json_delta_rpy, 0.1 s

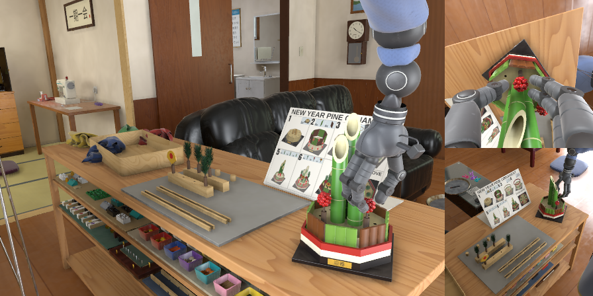R 715 -638 157, 5 17 -98, -94 35 1, 39, tips 0 -31 177, 15 30 178, -15 30 178. Camera -20 -967 476, 66 71 -25, 73 -69 -4

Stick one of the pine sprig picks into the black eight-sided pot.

{"arm": {"position": {"x": -1.8, "y": -3.5, "z": 21.6}, "grip": 0.26, "thumb": {"thumb_x": 0.0, "thumb_y": -1.5, "thumb_z": 0.0}, "index": {"index_x": 0.0, "index_y": 1.4, "index_z": 0.0}, "middle": {"middle_x": 0.0, "middle_y": 1.2, "middle_z": 0.1}}}
